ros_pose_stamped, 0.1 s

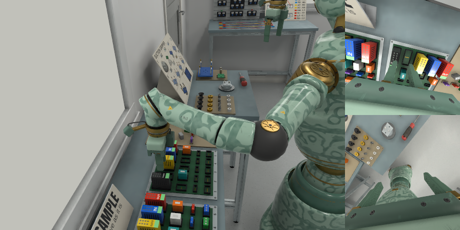R 393 -122 304, 0 0 -100, 0 -100 0, 110. L 351 636 87, 1 0 -100, 60 -80 0, 30. Base. Camera -103 999 621, 62 -58 -53, -71 -70 -6
right_pose: {position: {x: 0.3926, y: -0.1224, z: 0.3043}, orientation: {x: 1.000, y: 0.000, z: -0.001, w: 0.000}}
right_gripper: {position: 0.1100}
left_pose: {position: {x: 0.3508, y: 0.6356, z: 0.0867}, orientation: {x: 0.949, y: 0.316, z: 0.003, w: 0.000}}
left_gripper: {position: 0.0298}
base: {forward: 0.0000, left: 0.0000, turn_left: 0.000}

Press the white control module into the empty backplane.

right_pose: {position: {x: 0.3929, y: -0.1224, z: 0.3041}, orientation: {x: 1.000, y: 0.000, z: 0.000, w: 0.000}}
left_pose: {position: {x: 0.3822, y: 0.5928, z: 0.0901}, orientation: {x: 0.947, y: 0.320, z: 0.003, w: 0.001}}
base: {forward: 0.0001, left: 0.0002, turn_left: 0.000}
